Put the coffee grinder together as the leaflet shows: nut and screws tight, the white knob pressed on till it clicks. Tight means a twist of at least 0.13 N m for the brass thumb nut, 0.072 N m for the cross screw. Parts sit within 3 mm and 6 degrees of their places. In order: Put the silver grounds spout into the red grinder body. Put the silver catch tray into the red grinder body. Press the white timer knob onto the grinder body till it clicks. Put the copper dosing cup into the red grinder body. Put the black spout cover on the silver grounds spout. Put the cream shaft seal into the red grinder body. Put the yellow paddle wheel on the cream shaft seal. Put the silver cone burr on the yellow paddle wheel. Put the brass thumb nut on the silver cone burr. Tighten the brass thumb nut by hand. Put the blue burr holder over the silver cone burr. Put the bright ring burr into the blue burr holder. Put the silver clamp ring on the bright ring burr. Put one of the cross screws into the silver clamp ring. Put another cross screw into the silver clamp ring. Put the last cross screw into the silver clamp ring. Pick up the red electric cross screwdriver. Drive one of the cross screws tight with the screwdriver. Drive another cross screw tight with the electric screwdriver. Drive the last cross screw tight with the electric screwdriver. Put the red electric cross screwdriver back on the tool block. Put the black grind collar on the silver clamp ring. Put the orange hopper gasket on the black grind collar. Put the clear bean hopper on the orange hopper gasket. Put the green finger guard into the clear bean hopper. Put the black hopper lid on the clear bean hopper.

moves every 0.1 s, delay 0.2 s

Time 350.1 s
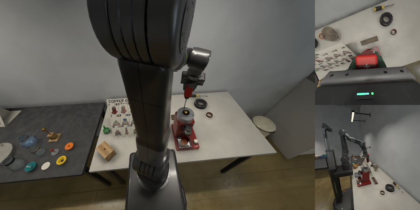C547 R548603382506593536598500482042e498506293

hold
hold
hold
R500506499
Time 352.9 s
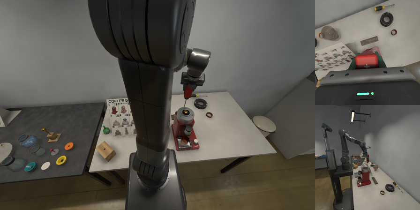C547 R547604382506593536598500483041e498506293

R500488499
R503488495
R507490489
R510493483
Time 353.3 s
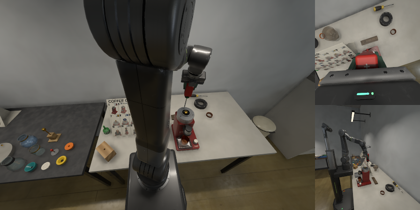C547 R548601382506593535598500482042e498505292

R513496479
R515498478
R516500478
R513503481
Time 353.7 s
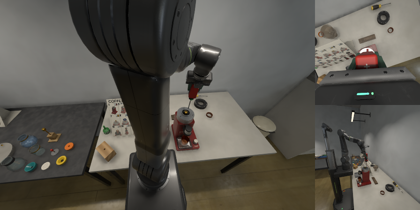C547 R553599374506593536598500482042e496505288

R509505486
R505506491
R503506494
hold
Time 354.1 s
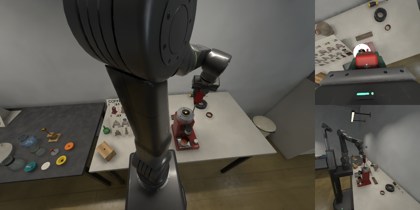C547 R558601366506593536598500482042e496505287

hold
hold
R499500500
hold
R499500501
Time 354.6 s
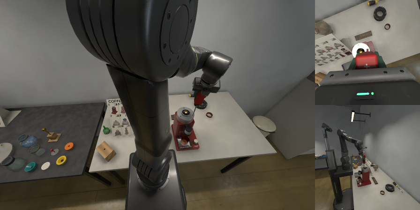C547 R559602366506593535598500482042e496505287

hold
hold
R500499499
hold
hold
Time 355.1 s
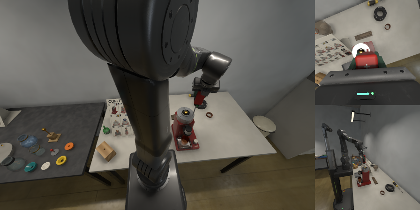C547 R559603366506593535598500482042e496505287

R499499500
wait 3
R499500499
R499501500
R499501500
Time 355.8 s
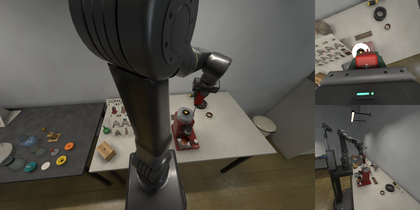C547 R559603366506593535598500482042e496505287

R499501500
R499502499
R499503500
hold
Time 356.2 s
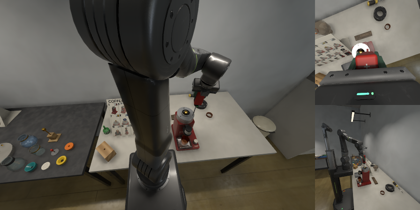C547 R559603366507593536598500482042e496505288

R499504500
hold
hold
hold
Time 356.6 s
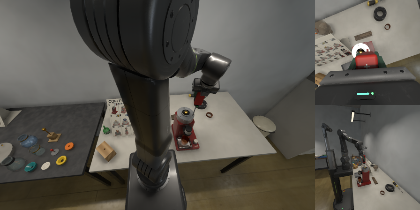C547 R559603366507593536598500482042e496505288

R499504500
R499505500
hold
hold
